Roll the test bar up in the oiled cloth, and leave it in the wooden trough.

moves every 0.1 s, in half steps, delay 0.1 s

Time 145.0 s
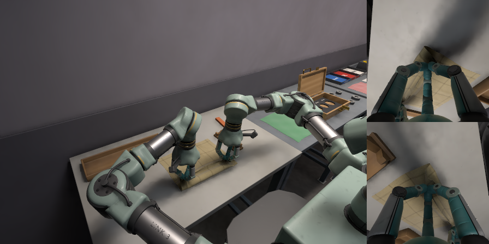C533 R547647407500600500454500411000t500491644i504502642m494504644e613595427 L504646380500600500400500496000t500508645i505497644m493495645e460603328

R495506504 L498508504
R497504502 L497506502
L498504501
hold
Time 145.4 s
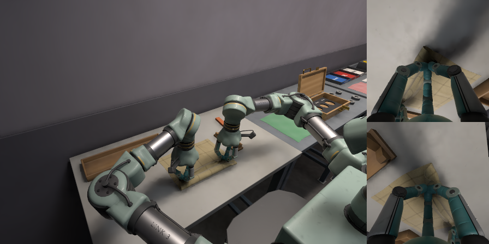C533 R546648408500600500453500411000t500491644i504502642m494504644e613596427 L503648381500600500400500496000t500508645i505497644m493495645e460604328

hold
hold
Rt500506497
Rt500503499i499500499m504497497 Lt500499499i498501499m502502498
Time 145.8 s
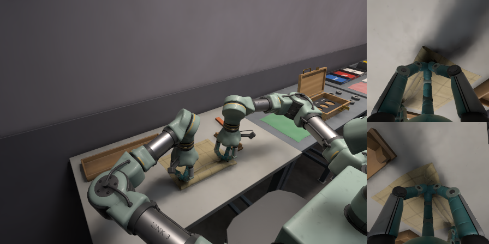C533 R546648408500600500453500411000t500491644i504502642m494504644e613596427 L503648382500600500400500496000t500508645i505497644m493495645e460604328

Rt500496501i506504502m496501501 Lt500505500i505497501m496499500
Rt500492502i511507504m491504503 Lt500510501i510495502m492496501
Rt500491502m490505503 Lt500510501i510494502m491495502
Ri507504503m493504502 Lt500506501i507496502
Rt500498501 Lm497498501
